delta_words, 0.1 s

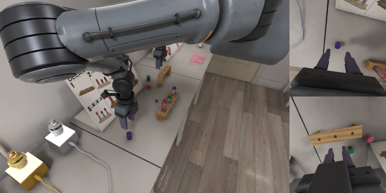R 100 537 974, 1 100 0, -47 0 -88, 28. L -70 527 463, 0 100 0, 46 0 89, 46. Camera 1440, 0 64 77, 100 0 0

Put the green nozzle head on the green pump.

R right 2 down 37 away 1 ccw 1 L right 0
